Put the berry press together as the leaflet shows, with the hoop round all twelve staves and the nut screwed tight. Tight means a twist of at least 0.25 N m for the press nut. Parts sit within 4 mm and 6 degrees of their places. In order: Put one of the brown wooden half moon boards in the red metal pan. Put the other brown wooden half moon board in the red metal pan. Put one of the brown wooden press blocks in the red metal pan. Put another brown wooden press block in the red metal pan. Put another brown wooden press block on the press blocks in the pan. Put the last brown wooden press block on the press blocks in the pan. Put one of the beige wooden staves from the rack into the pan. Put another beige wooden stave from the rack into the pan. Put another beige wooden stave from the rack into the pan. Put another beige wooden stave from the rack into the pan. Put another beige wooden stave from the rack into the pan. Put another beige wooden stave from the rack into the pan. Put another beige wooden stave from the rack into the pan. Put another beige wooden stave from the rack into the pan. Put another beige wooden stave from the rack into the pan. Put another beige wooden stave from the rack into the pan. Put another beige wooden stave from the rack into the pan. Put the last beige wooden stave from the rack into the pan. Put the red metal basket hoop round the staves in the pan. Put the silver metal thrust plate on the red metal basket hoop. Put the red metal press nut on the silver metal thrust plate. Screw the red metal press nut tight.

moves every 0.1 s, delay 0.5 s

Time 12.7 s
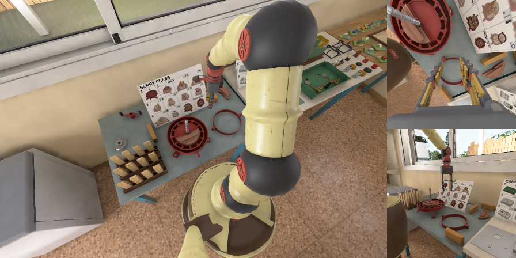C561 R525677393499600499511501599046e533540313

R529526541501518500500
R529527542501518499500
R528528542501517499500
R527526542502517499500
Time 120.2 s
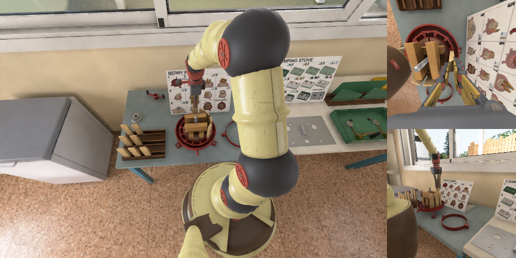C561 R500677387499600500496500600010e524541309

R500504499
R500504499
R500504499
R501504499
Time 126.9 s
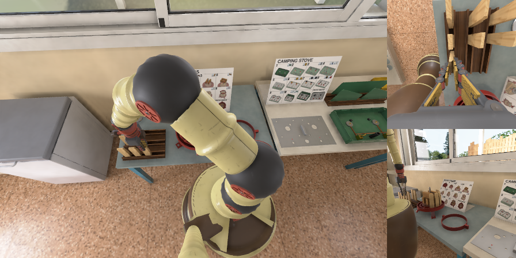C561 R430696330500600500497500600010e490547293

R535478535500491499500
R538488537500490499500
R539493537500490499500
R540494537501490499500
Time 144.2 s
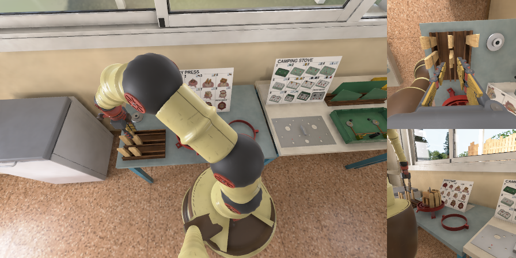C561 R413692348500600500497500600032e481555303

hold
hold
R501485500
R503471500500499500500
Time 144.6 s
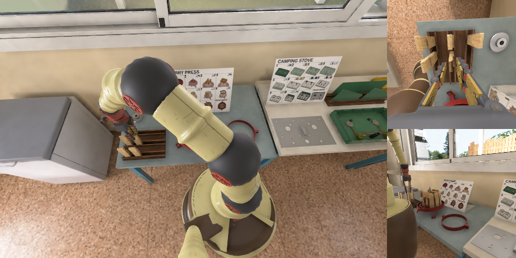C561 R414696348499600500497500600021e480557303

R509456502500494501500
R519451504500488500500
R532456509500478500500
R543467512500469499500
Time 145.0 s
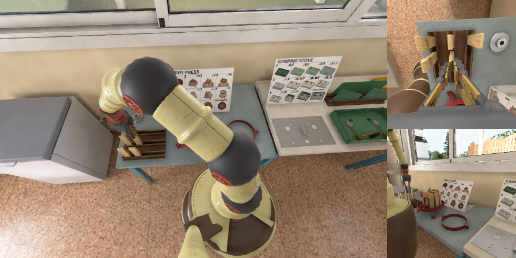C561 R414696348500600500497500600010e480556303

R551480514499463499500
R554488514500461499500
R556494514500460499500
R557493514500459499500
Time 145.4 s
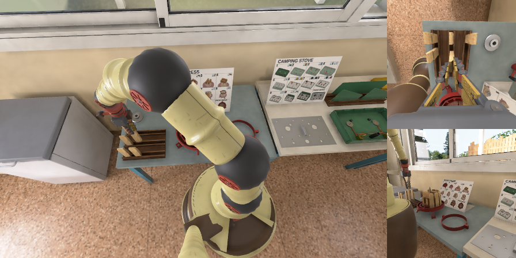C561 R418679349498600501485499599010e491546299

R558494514500459499500
R558495514501459499500
R556496514501460499500
R553498513501463499500
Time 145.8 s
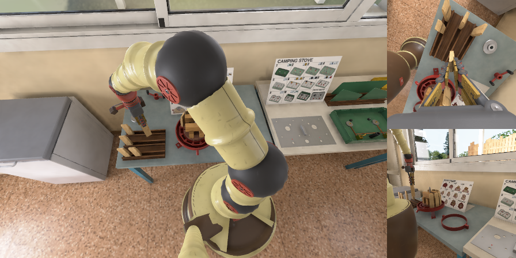C561 R438672354498600500437499578010e504540296

R543506510500474499500
R532514506500485498500
R520516503
R513514500501498499500
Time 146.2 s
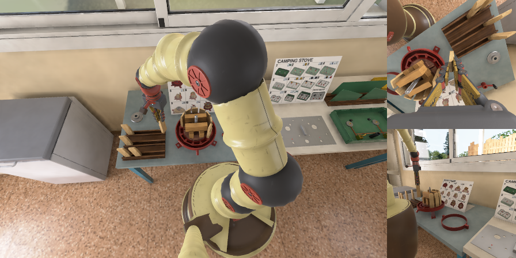C561 R461670359498600499405499530010e515536294

R508507499
hold
hold
hold
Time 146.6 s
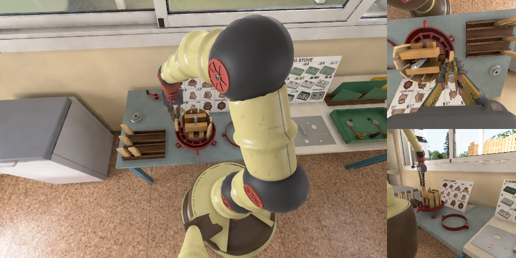C561 R477674362499600499400499497010e518537296

R501499499
R503501499
R505502499
R505503499
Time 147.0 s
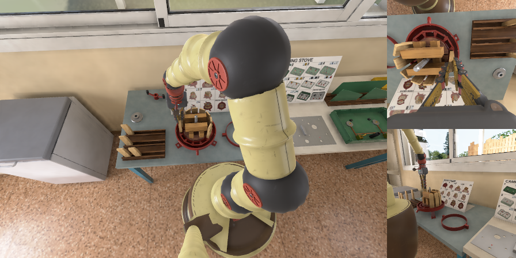C561 R479677362500600499400500497010e519537297

R503504499
R501505499
R500504499
R501504499
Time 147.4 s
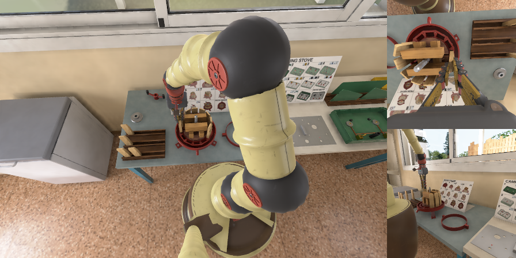C561 R480678362500600499400500497010e519537297

R501504500
R502504500
R501504500
R501504499
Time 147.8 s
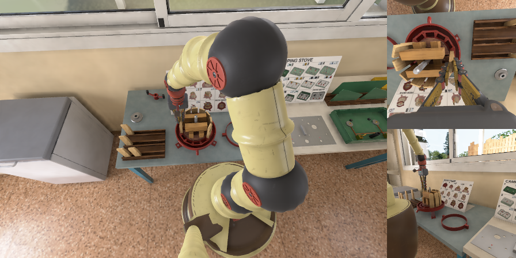C561 R480680362500600499400500497010e518538298

R501504499
R501504499
hold
R501498499
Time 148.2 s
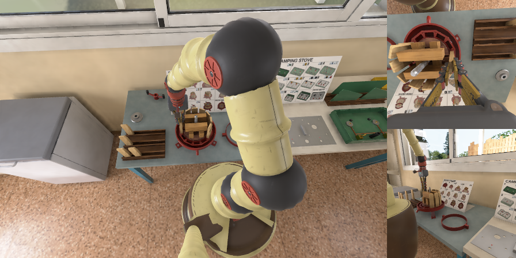C561 R480682362500600499400500497010e517539300

hold
hold
R502498500
hold
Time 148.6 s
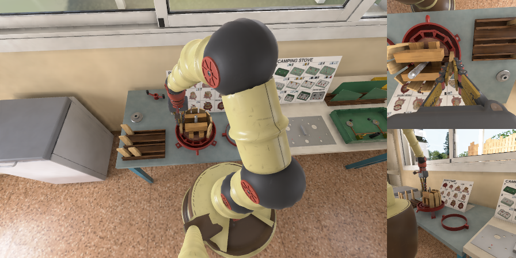C561 R480684362500600499400500497010e517540300

hold
R501499499500500500514
R501499499500500500509
hold
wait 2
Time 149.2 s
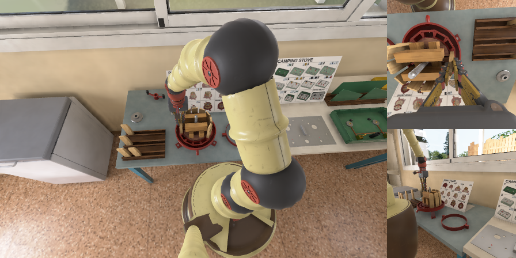C561 R480684362500600499400500497010e517539300

hold
R501498500
hold
hold
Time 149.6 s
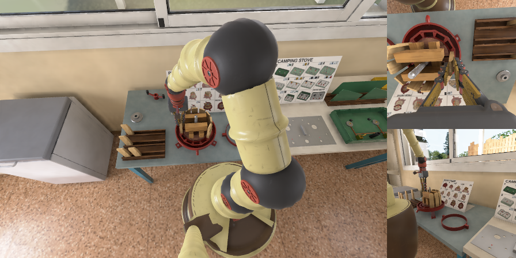C561 R480684362500600499400500497019e517540300

hold
R502487499
R501473498500500500513
R496459496500503501500
R490455491500508500500
R477465486500518500500
R464482481500526500500
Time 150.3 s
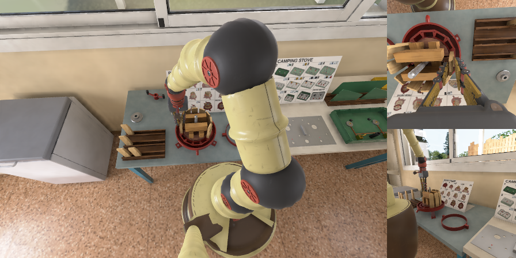C561 R480683362500600499400500497019e517539299

R456500477499530500500
R454510476499531500500
R455514475499531501500
R455515475500531501500
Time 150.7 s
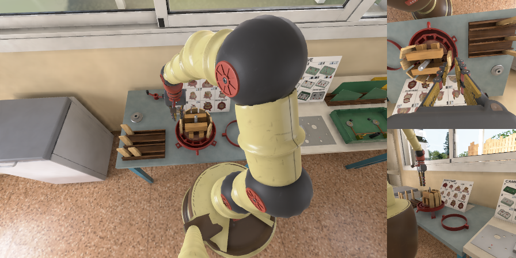C561 R475667359499600500400499509021e520534290

R455514475500532501500
R455515473499532501500
R454516474500531502500
R455517475500531502500
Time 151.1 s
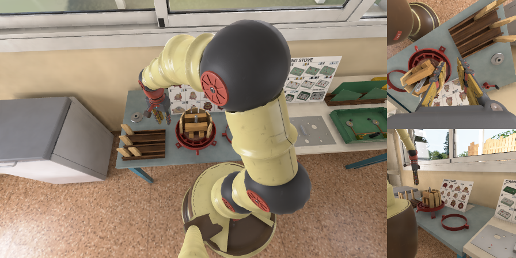C561 R456669350500600500414501551032e513535290

R457516475500530501500
R461513476499528501500
R466510480500524501500
R473508484500520502500
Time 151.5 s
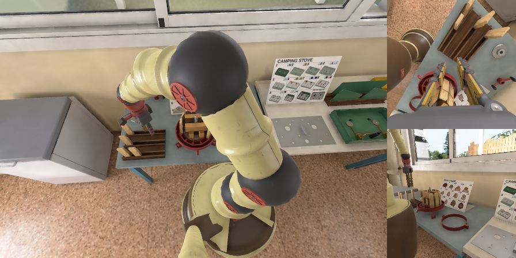C561 R437676341500600500444500583032e502540292

R480506489500514502500
R487504492500510501500
R494501495
R499500498500502501500
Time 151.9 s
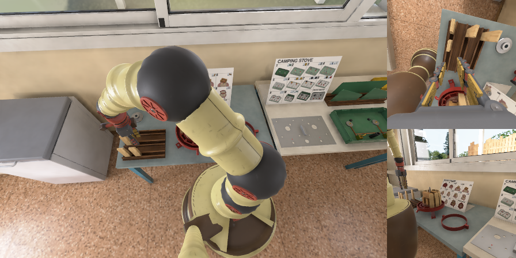C561 R421682333501600500481500598032e491545292

hold
hold
R501507499
R501516500
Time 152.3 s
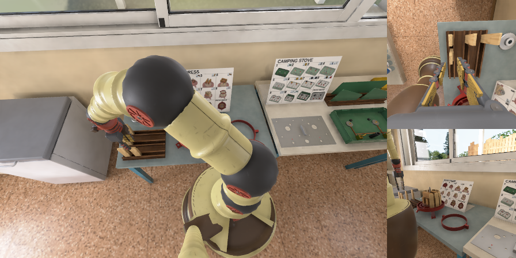C561 R415684329500600501496500600032e486547291

R501522500
R500519500500500500468
R501515499
R501509499
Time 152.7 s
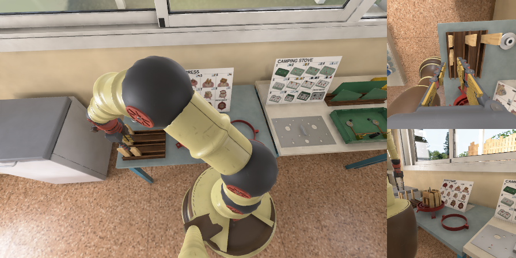C561 R414685330499600501497499600032e486547292

R502504499
hold
hold
hold
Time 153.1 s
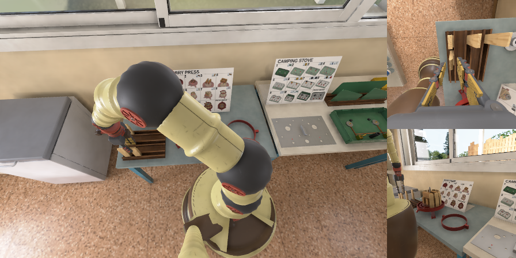C561 R414694330500600500497500600032e482552294

hold
R502486500
R503472500500498500500
R508457502500493501500
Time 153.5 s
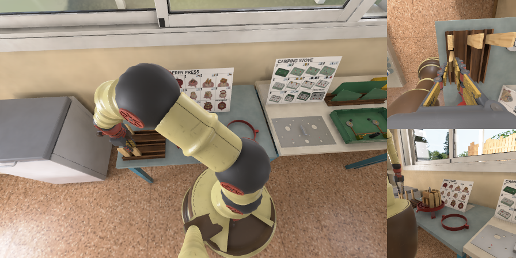C561 R414695330499600500497500600011e481552294

R516452503500486500500
R530457509500475500500
R541468513500464499500
R549481517499458499500
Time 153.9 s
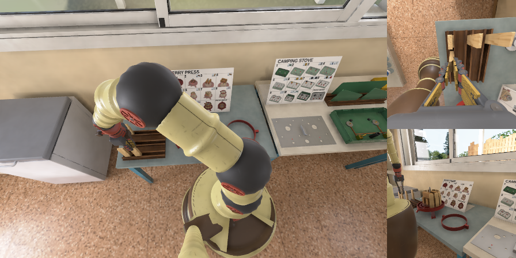C561 R415690330499600500496500600010e484550293

R551488517500455499500
R552493517500454499500
R552494517501454499500
R552494516501454499500
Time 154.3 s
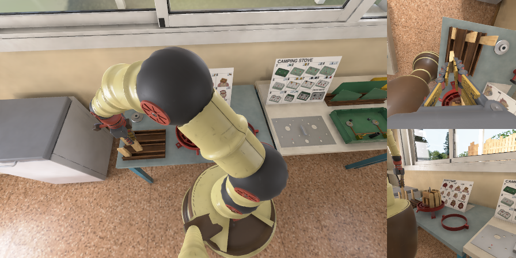C561 R425674333498600500463499593010e497540289

R551494515501454499500
R551494516501454499500
R551495516501454499500
R550497516500455498500
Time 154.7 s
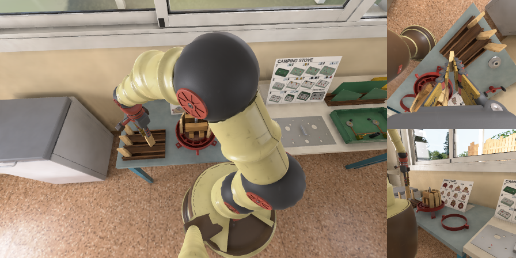C561 R445671339498600499415499552010e510536287

R546500515501459498500
R537508513501471499500
R527515510501484499500
R517517506
